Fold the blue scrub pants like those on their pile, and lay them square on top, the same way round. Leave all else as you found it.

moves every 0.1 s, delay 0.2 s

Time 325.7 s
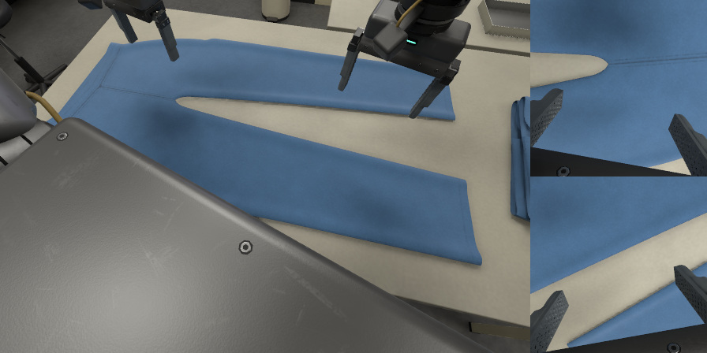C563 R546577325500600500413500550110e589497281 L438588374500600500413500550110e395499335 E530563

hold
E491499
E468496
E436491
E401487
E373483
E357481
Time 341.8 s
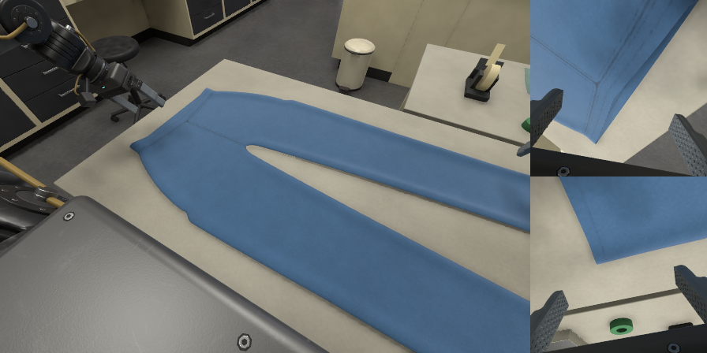C552 R661603342521591536413500550110e635531257 L421607395550584523415542532110e367549322 E530552

L543508526506507494500e521520527
L545504526506507496500e525516528
L546498526506508498500e529510528
L545497524506508500500e531506529
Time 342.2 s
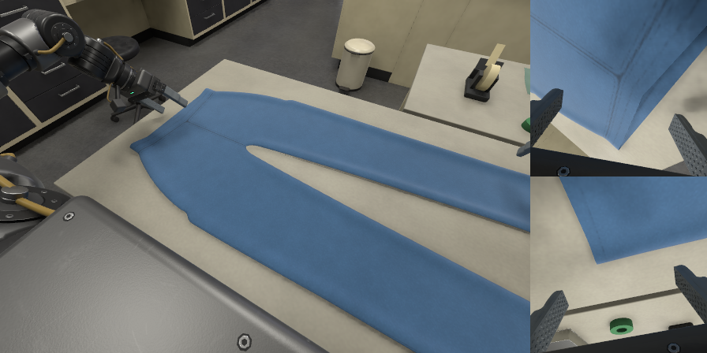C552 R661603342521591536413500550110e635531257 L437612405560577523423548542110e376558332 E530552

L540498522505507502500e530498526
L531502519503504506500e529493523
L521503518502502509500e528488522
L513504516502500511500e525487519
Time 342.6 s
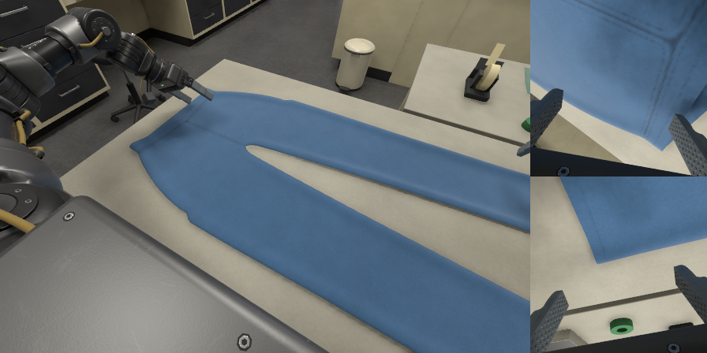C552 R661603342521591536413500550110e635531257 L454611415562576522427544553110e388558344 E530552

L507502517502499512500e524483517
L503498517502499512500e524481515
L499493517503498512500e520478512
L496490517504498512500e517480510
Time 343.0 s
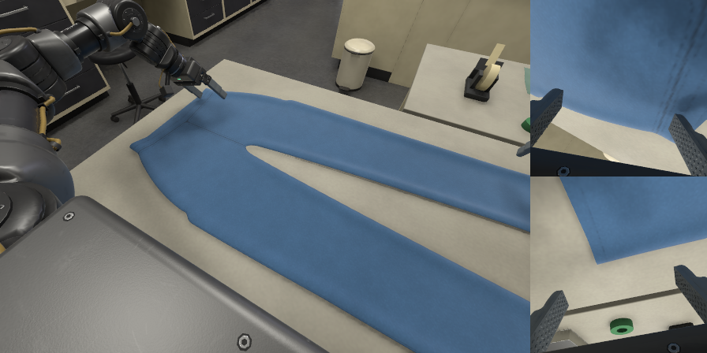C552 R661603342521591536413500550110e635531257 L459612422550584524422531554110e398552351 E530552

L493488516504498511500e518480508
L492486516504498510500e517479507
L491486514504497509500e512481504
L492486513504497508500e511482503
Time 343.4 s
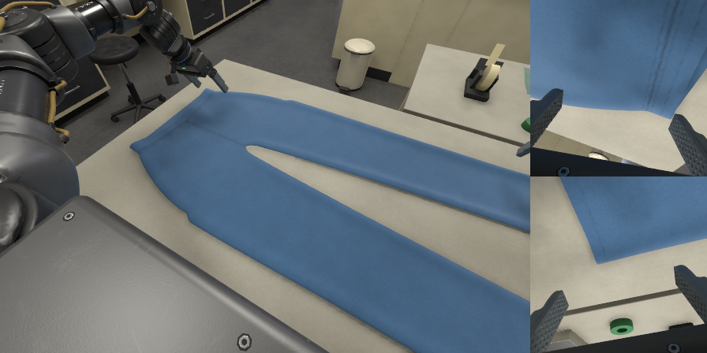C552 R661604342521591536413500550110e635531257 L457609429536589529417516554110e405544354 E530552

L492487510504498507500
L493488509503499506500
L494491506502499505500
L496494504501499503500
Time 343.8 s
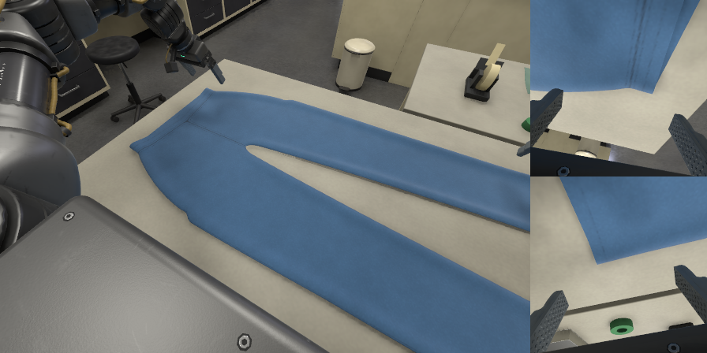C552 R661603342521591536413500550110e634531257 L453603433525590535414504551110e409538355 E530552

L498497502
hold
hold
hold
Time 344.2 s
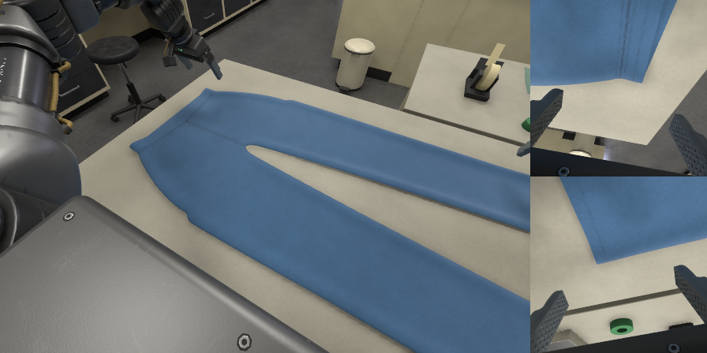C552 R661603342521591536413500550110e635531257 L452601435522591536414500551110e410537356 E530552

R501504502500501500493 L502504501501500500493
R502507504500501500483 L503509503501500500483
R502510506 L504513505
R502512507500500500477 L505515506500500500488
R502514508 L505516505
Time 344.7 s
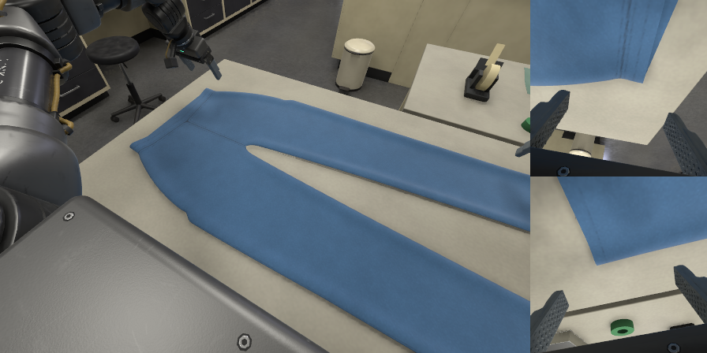C552 R662605343521591536414500551096e634533259 L453603436522590537414500551093e411539356 E530552

R503515507501500500488 L505517505500500500487
R503515506 L505518505e507505503
R503516505500500500492 L505519505500500500492
R502516505 L504517504
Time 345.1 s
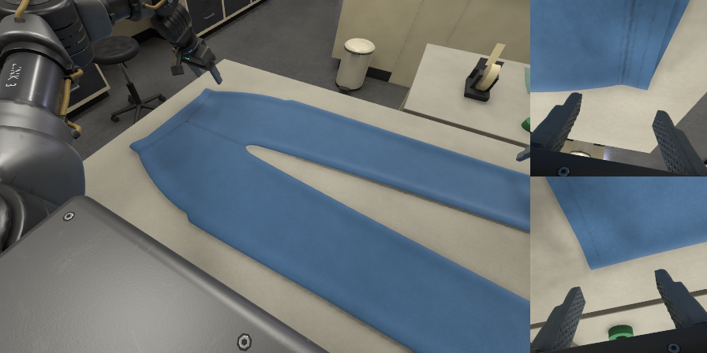C552 R663611346521591536414500551068e632537262 L455610438522591537414500551068e414542358 E530552

R501517504 L502517503
R501515503 L502516502
R502514502 L501514502
R502512501 L501512502
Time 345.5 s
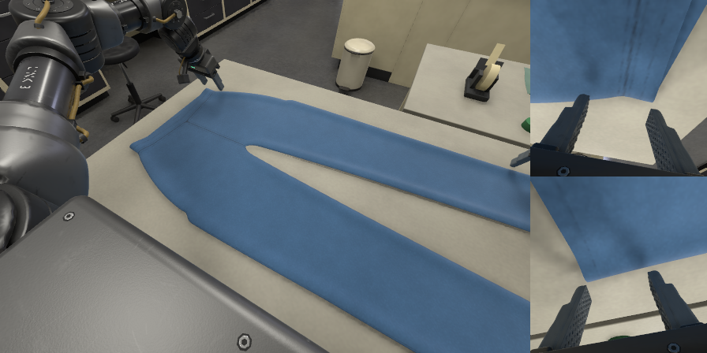C552 R663618347521591536414500551060e631542265 L456617440522591536414500551060e417545359 E530552

R501511501 L501510501
hold
L500502500
R500502500
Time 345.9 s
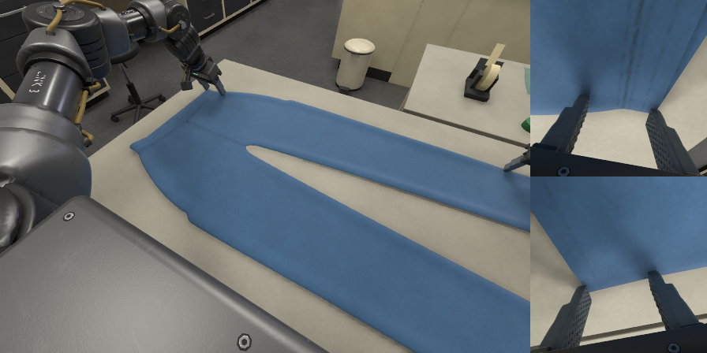C552 R664622348521591536414500551060e630545266 L457622440521591537414500551060e418547359 E530552

R500502500
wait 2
R500503500500500500500 L500502500
L500503500
L500503500500500500500
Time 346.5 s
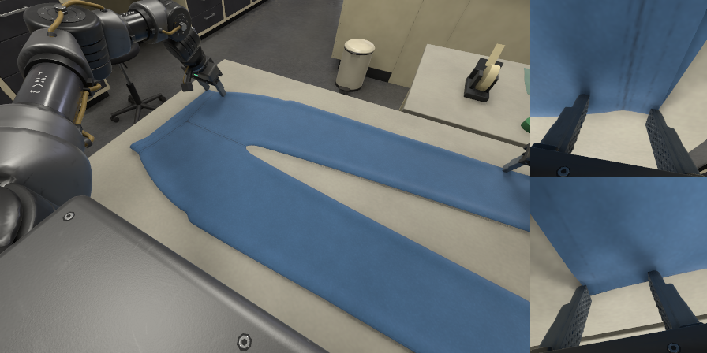C552 R664622348522591536414500551060e630545266 L457622441521590537414500551060e418547360 E530552

hold
R500504500
hold
L500504500
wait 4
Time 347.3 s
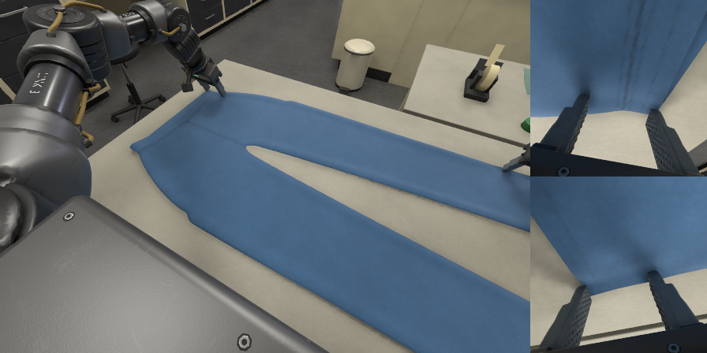C552 R664622349522590537414500551060e630545266 L457622441522590537414500551060e418548360 E530552

hold
hold
L500503500
hold
R500505500
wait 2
R499504500500500501495 L501504500499500500495
R498504501 L502504500
R498504502499500500495 L503504499499500500490
R498505502499500500500 L503504499
R497504502500500501494 L502504499500500500496
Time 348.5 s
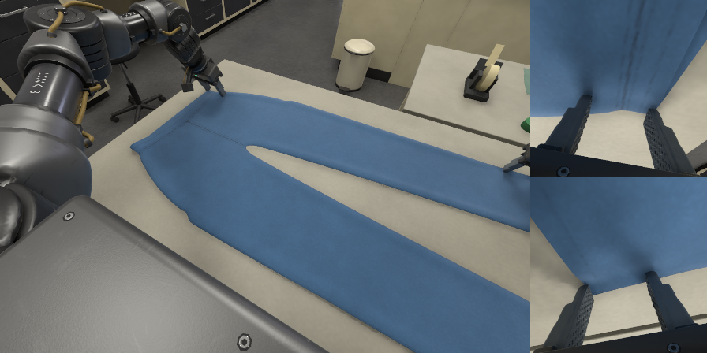C552 R664622349522590537414500551050e630545266 L457622441521590537414500551049e418548360 E530552

R497504502500500501500 L503504499
R497504502500500501496 L503504498499500500495
R497505502 L504504498
R497505502499500500494 L503504499499500500494
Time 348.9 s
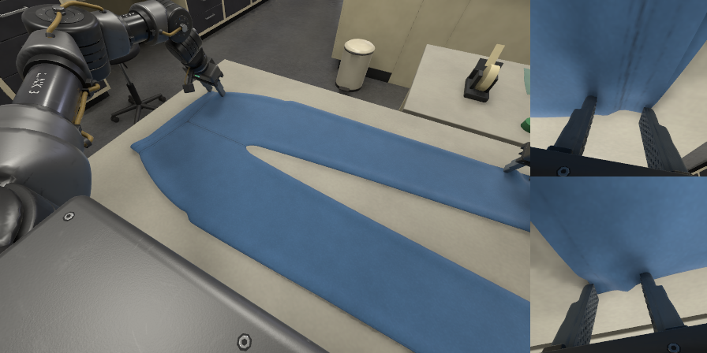C552 R663622349522590537414500551041e630545267 L458622440521590538414499551040e417548360 E530552

R497504502 L504504499
R497504502499500501495 L503504499499500500495
R497504502500500501500 L503504499
R497504502500500501495 L503504499499500500495
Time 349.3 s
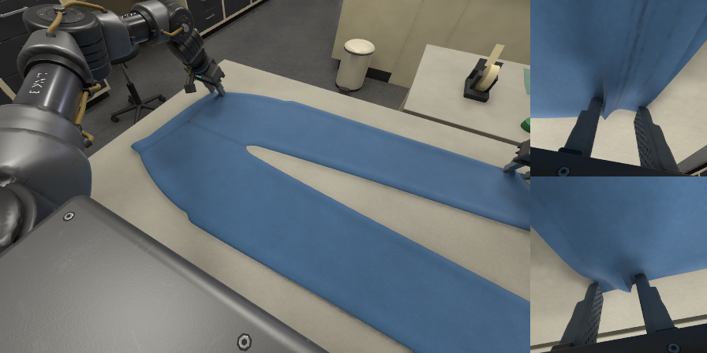C552 R662622350522590536414501551030e629545267 L459622439521590537414499550030e418548360 E530552

R497504502 L504504498
R497505502500500501494 L503504499500500500494
R497504502 L503504499
R497504502500500500495 L503504499499500500495
